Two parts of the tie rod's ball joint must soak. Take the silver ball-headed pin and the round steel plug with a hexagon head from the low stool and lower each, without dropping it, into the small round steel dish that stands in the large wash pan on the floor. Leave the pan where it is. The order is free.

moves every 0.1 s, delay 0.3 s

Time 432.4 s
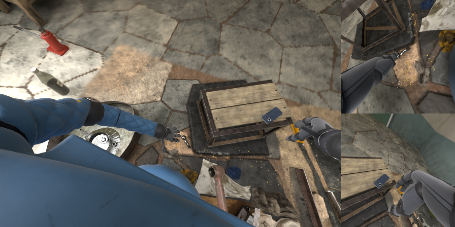C569 R619630281500600500576500565050t517513624i527580625m506580624r487541566e633542204 L492712288464592481419460457028t558397574i533358597m506347601r478356597e434603290

hold
hold
hold
hold
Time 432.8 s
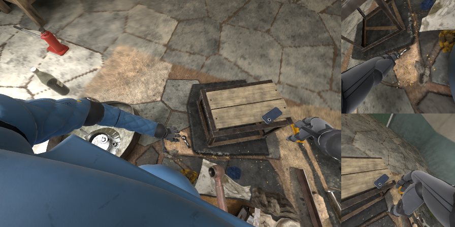C569 R619630281500600500576500565050t517513624i527580625m506580624r487541566e633542204 L492712288464592481419460457028t558397574i533358597m506347601r478356597e434603290

hold
hold
hold
hold
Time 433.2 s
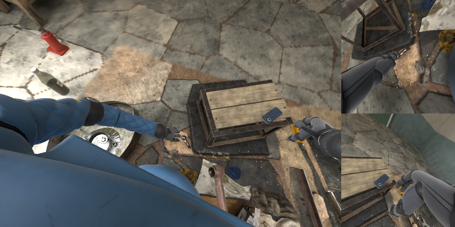C569 R619630281500600500576500565050t517513624i527580625m506580624r487541566e633542204 L492712288464592481419460457028t558397574i533358597m506347601r478356597e434603290

hold
hold
hold
hold
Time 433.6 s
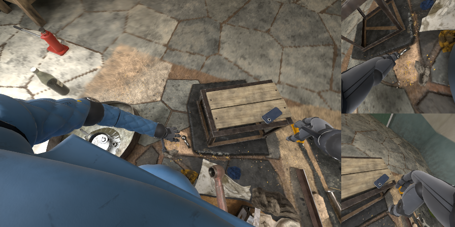C569 R619630281500600500576500565050t517513624i527580625m506580624r487541566e633542204 L492712288464592481419460457028t558397574i533358597m506347601r478356597e434603290

hold
hold
hold
hold
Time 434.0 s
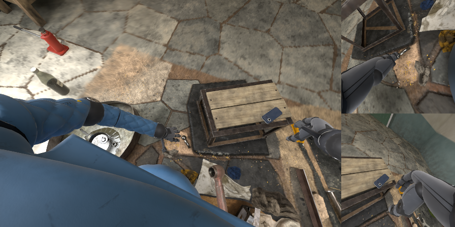C569 R619630281500600500576500565050t517513624i527580625m506580624r487541566e633542204 L492712288464592481419460457028t558397574i533358597m506347601r478356597e434603290

hold
hold
hold
hold
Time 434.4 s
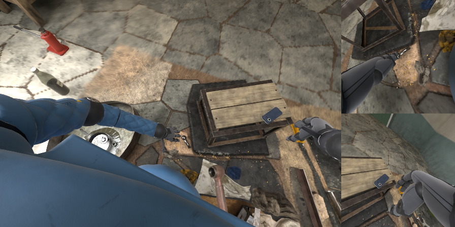C569 R619630281500600500576500565050t517513624i527580625m506580624r487541566e633542204 L492712288464592481419460457028t558397574i533358597m506347601r478356597e434603290

hold
hold
hold
hold
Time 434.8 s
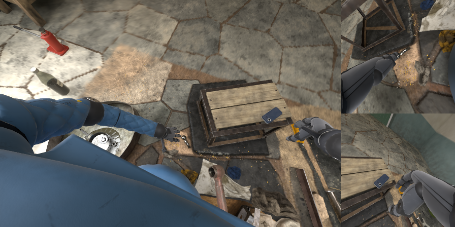C569 R619630281500600500576500565050t517513624i527580625m506580624r487541566e633542204 L492712288464592481419460457028t558397574i533358597m506347601r478356597e434603290

hold
hold
hold
hold
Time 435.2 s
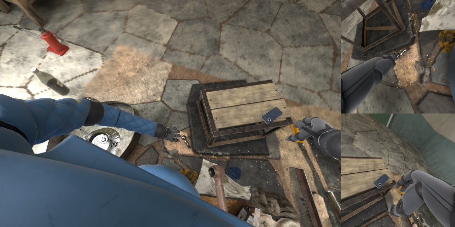C569 R619630281500600500576500565050t517513624i527580625m506580624r487541566e633542204 L492712288464592481419460457028t558397574i533358597m506347601r478356597e434603290

hold
hold
hold
hold
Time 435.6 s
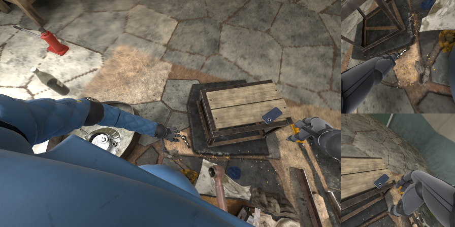C569 R619630281500600500576500565050t517513624i527580625m506580624r487541566e633542204 L492712288464592481419460457028t558397574i533358597m506347601r478356597e434603290

hold
hold
hold
hold
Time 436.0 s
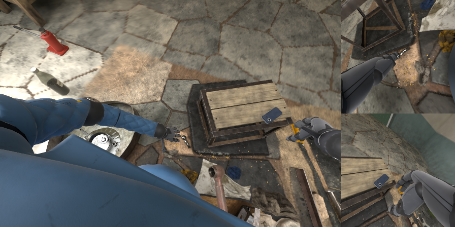C569 R619630281500600500576500565050t517513624i527580625m506580624r487541566e633542204 L492712288464592481419460457028t558397574i533358597m506347601r478356597e434603290

hold
hold
hold
hold
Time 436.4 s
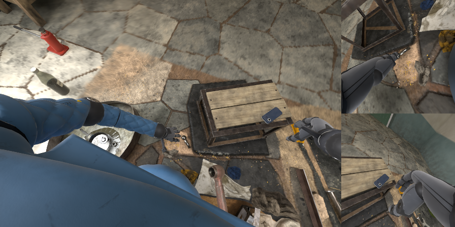C569 R619630281500600500576500565050t517513624i527580625m506580624r487541566e633542204 L492712288464592481419460457028t558397574i533358597m506347601r478356597e434603290

hold
L507503498
L516507495
L522510493500500501500
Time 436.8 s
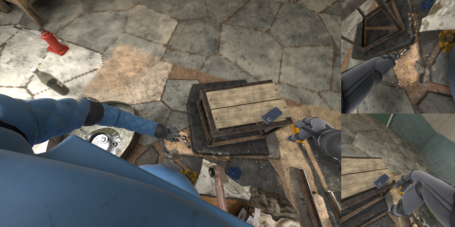C569 R619630281500600500576500565050t517513624i527580625m506580624r487541566e633542204 L492712288464592481419460457028t558397574i533358597m506347601r478356597e434603290

L524511494500499501500
L521511494
L514512496
L507514497
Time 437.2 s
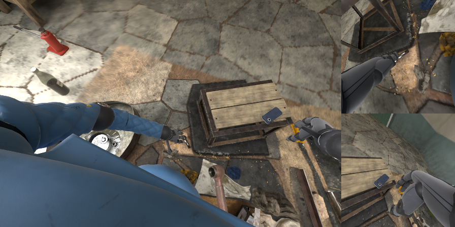C569 R619630281500600500576500565050t517513624i527580625m506580624r487541566e633542204 L500717285463591480420459457028t558397574i533358597m506347601r478356597e446605285

L501514498
L498511499
L498506499
L495501497
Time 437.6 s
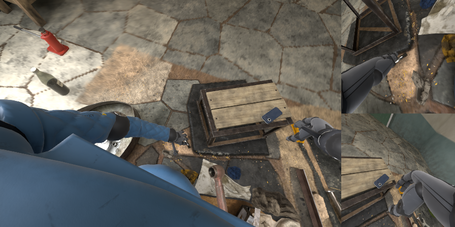C569 R619630281500600500576500565050t517513624i527580625m506580624r487541566e633542204 L504724284463591480420458457028t558397574i533358597m506347601r478356597e458606277

L490498493m500501502
L486496491m500501502
L485496490e479502510
L486497490m500503504
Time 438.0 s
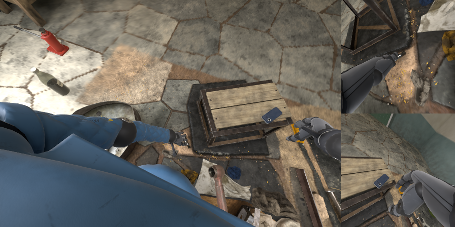C569 R619630281500600500576500565050t517513624i527580625m506580624r487541566e633542204 L502726283464591481420459457029t558397574i533358597m506345599r478356597e459607275

L486498491
L486500490
L486500491m500504504
L486499492
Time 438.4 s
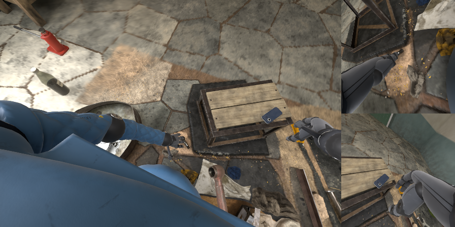C569 R619630281500600500576500565050t517513624i527580625m506580624r487541566e633542204 L497725279464592481419460457029t558397574i533358597m506345600r478356597e450608278

L486496492
L486488495m500499499
L486481500m500498498
L487477507m500498498
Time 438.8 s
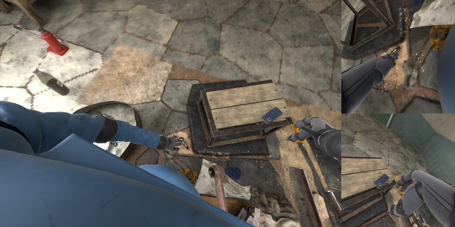C569 R619630281500600500576500565050t517513624i527580625m506580624r487541566e633542204 L491725276464591481420459457027t558397574i533358597m506349604r478356597e443608278

L489476513
L491480514
L493484511
L497490506
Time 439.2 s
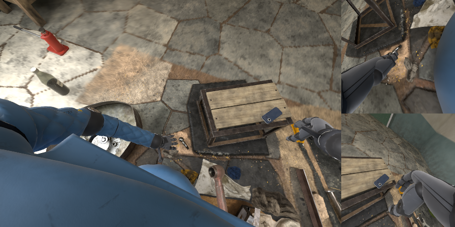C569 R619630281500600500576500565050t517513624i527580625m506580624r487541566e633542204 L486716279464591481420459457028t558397574i533358597m506347602r478356597e431605285

hold
hold
hold
hold
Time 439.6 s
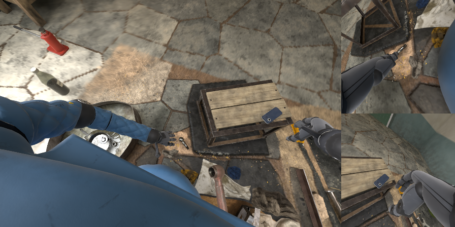C569 R619630281500600500576500565050t517513624i527580625m506580624r487541566e633542204 L484712282464591481420459457028t558397574i533358597m506347602r478356597e427603289

hold
hold
hold
hold
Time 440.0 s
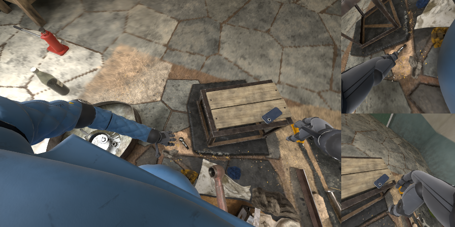C569 R619630281500600500576500565050t517513624i527580625m506580624r487541566e633542204 L484712282464591481420459457028t558397574i533358597m506347602r478356597e427603289

hold
hold
hold
hold
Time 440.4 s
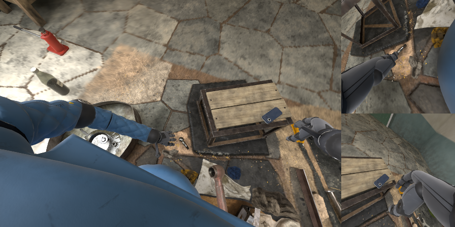C569 R619630281500600500576500565050t517513624i527580625m506580624r487541566e633542204 L484712282464591481420459457028t558397574i533358597m506347602r478356597e427603289

hold
hold
hold
hold
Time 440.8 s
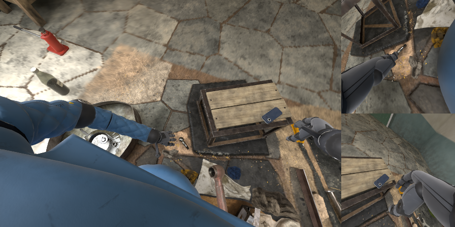C569 R619630281500600500576500565050t517513624i527580625m506580624r487541566e633542204 L484712282464591481420459457028t558397574i533358597m506347602r478356597e427603289

hold
hold
hold
hold
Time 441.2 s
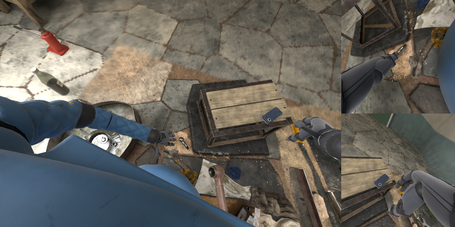C569 R619630281500600500576500565050t517513624i527580625m506580624r487541566e633542204 L484712281464591481420459457028t558397574i533358597m506347602r478356597e427603289

hold
hold
hold
hold
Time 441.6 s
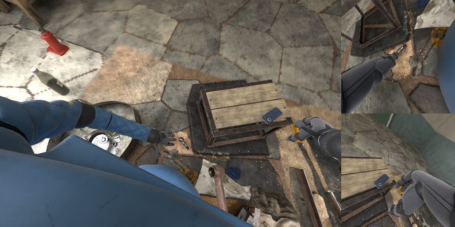C569 R619630281500600500576500565050t517513624i527580625m506580624r487541566e633542204 L484712281464591481420459457028t558397574i533358597m506347602r478356597e427603289

hold
hold
hold
hold
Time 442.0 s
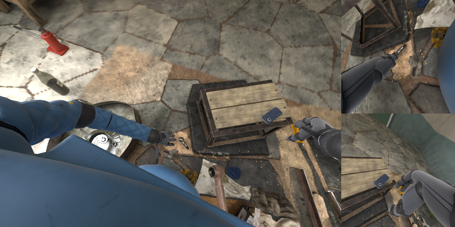C569 R619630281500600500576500565050t517513624i527580625m506580624r487541566e633542204 L484712282464591481420459457028t558397574i533358597m506347602r478356597e427603289

hold
hold
hold
hold
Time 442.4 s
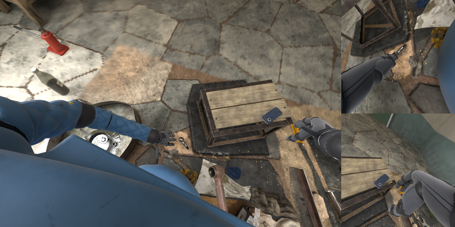C569 R619630281500600500576500565050t517513624i527580625m506580624r487541566e633542204 L484712282464591481420459457028t558397574i533358597m506347602r478356597e427603289

hold
hold
hold
hold
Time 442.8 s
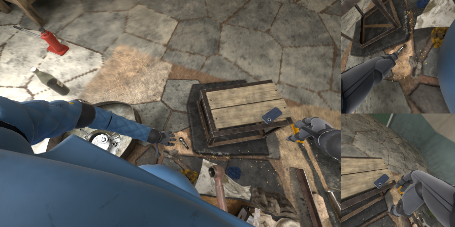C569 R619630281500600500576500565050t517513624i527580625m506580624r487541566e633542204 L484712282464591481420459457028t558397574i533358597m506347602r478356597e427603289

hold
hold
hold
hold
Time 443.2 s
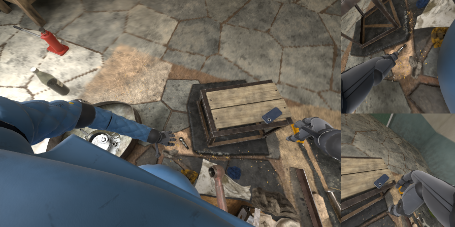C569 R619630281500600500576500565050t517513624i527580625m506580624r487541566e633542204 L484712282464591481420459457028t558397574i533358597m506347602r478356597e427603289

hold
hold
hold
hold
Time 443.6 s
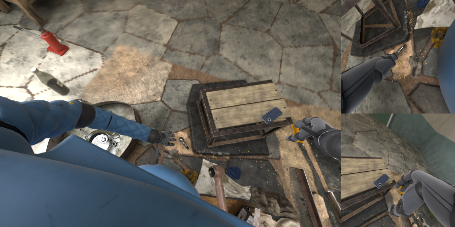C569 R619630281500600500576500565050t517513624i527580625m506580624r487541566e633542204 L484712282464591481420459457028t558397574i533358597m506347602r478356597e427603289

hold
hold
hold
hold
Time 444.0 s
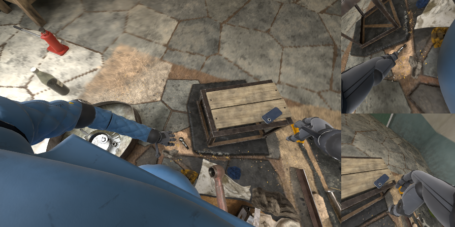C569 R619630281500600500576500565050t517513624i527580625m506580624r487541566e633542204 L484712282464591481420459457028t558397574i533358597m506347602r478356597e427603289

hold
hold
hold
hold
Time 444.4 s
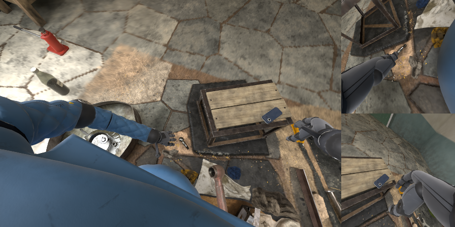C569 R619630281500600500576500565050t517513624i527580625m506580624r487541566e633542204 L484712282464591481420459457028t558397574i533358597m506347602r478356597e427603289

hold
hold
hold
hold
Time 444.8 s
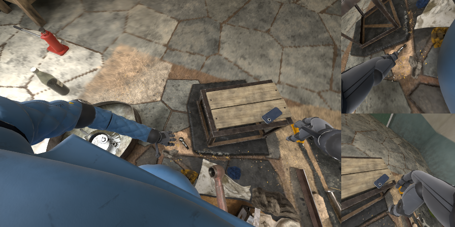C569 R619630281500600500576500565050t517513624i527580625m506580624r487541566e633542204 L484712282464591481420459457028t558397574i533358597m506347602r478356597e427603289

hold
hold
hold
hold
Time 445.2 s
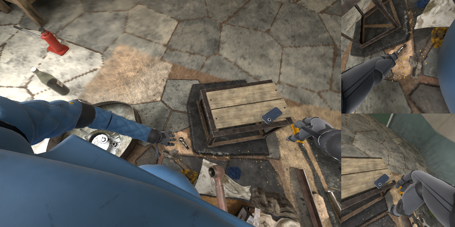C569 R619630281500600500576500565050t517513624i527580625m506580624r487541566e633542204 L484712282464591481420459457028t558397574i533358597m506347602r478356597e427603289

hold
hold
hold
hold
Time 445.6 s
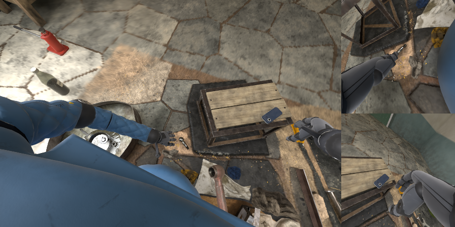C569 R619630281500600500576500565050t517513624i527580625m506580624r487541566e633542204 L484712282464591481420459457028t558397574i533358597m506347602r478356597e427603289

hold
hold
hold
hold
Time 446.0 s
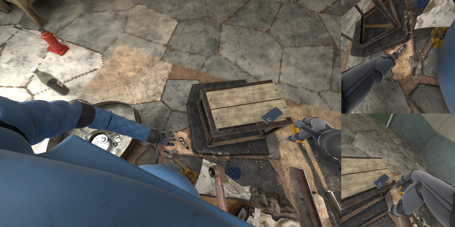C569 R619630281500600500576500565050t517513624i527580625m506580624r487541566e633542204 L484712282464591481420459457028t558397574i533358597m506347602r478356597e427603289

hold
hold
hold
hold
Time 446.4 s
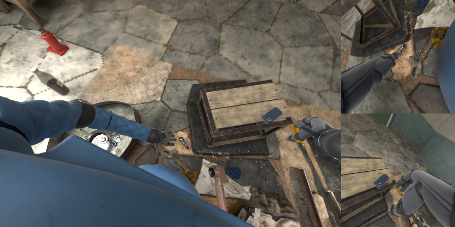C569 R619630281500600500576500565050t517513624i527580625m506580624r487541566e633542204 L484712282464591481420459457028t558397574i533358597m506347602r478356597e427603289

hold
hold
hold
hold
